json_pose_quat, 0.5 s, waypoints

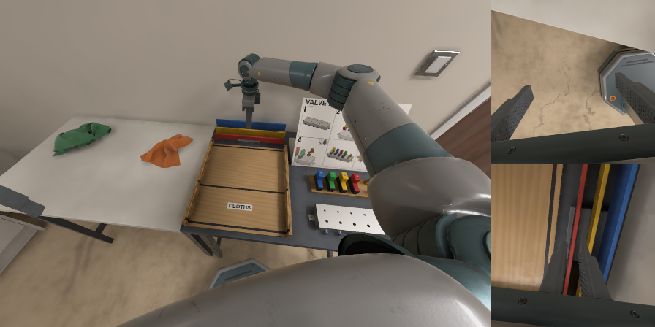R 733 -210 110, 0 -1 -100, 93 -38 0, 19. L 396 467 263, 0 0 -100, 0 -100 0, 128. Base. Head -16 52. Camera 127 -19 621, 59 -17 -79, -27 -96 0
{"right": {"position": [0.733, -0.210, 0.110], "rotation": [0.003, 0.830, 0.557, -0.001], "gripper": 0.019}, "left": {"position": [0.396, 0.467, 0.263], "rotation": [0.001, 1.000, 0.000, -0.001], "gripper": 0.128}, "base": [0.000, 0.000, 0.000], "head": [-0.278, 0.908]}

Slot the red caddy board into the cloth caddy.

{"right": {"position": [0.733, -0.215, 0.024], "rotation": [0.001, 0.830, 0.557, 0.002]}, "left": {"rotation": [0.000, 1.000, 0.000, 0.000]}, "base": [0.000, 0.000, 0.001], "head": [-0.277, 0.908]}
